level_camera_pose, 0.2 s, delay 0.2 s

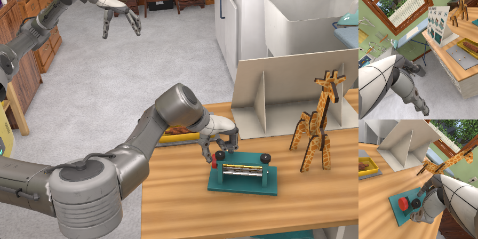R 56 646 800, 2 100 2, 91 -3 41, 32, tips 13 17 134, 17 84 135, 7 47 80, -11 43 72. L -256 492 1343, 0 100 0, -98 0 -17, 104, tips 9 10 133, 25 -112 135, 6 -113 135, -11 -113 131. Camera 758, -5 55 83, 100 8 0
R514662450502600502591497541032t500500500i500500500m500500500r500500500 L436623586500600500402500483104t500500500i500500500m500500500r500500500

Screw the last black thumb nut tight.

R514662450503600502565496576032
